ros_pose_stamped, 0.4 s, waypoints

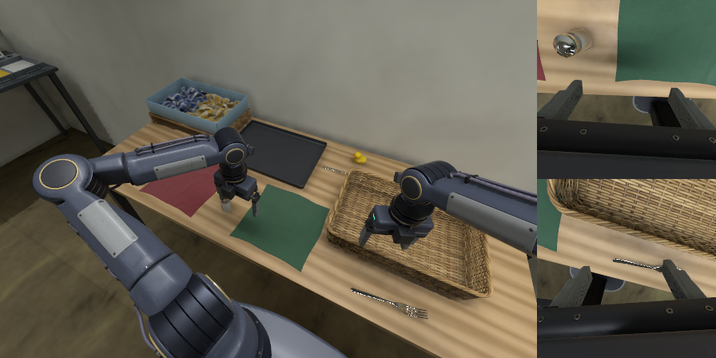R 422 -65 183, 0 0 -100, 42 -91 0, 90. L 364 330 140, 0 0 -100, 0 -100 0, 110. Base. Head 30 48. Camera 41 41 724, 58 33 -74, 50 -87 0
right_pose: {position: {x: 0.4220, y: -0.0647, z: 0.1830}, orientation: {x: 0.977, y: 0.214, z: 0.001, w: 0.001}}
right_gripper: {position: 0.0905}
left_pose: {position: {x: 0.3641, y: 0.3305, z: 0.1403}, orientation: {x: 1.000, y: 0.000, z: -0.001, w: 0.001}}
left_gripper: {position: 0.1100}
base: {forward: 0.0000, left: 0.0000, turn_left: 0.000}
head: {pan: 0.524, tilt: 0.837}

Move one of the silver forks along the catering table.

right_pose: {position: {x: 0.4073, y: -0.0814, z: 0.1683}, orientation: {x: 0.937, y: 0.349, z: 0.001, w: 0.001}}
right_gripper: {position: 0.0805}
left_pose: {position: {x: 0.3637, y: 0.3301, z: 0.1396}, orientation: {x: 1.000, y: 0.000, z: -0.001, w: 0.000}}
head: {pan: 0.527, tilt: 0.836}
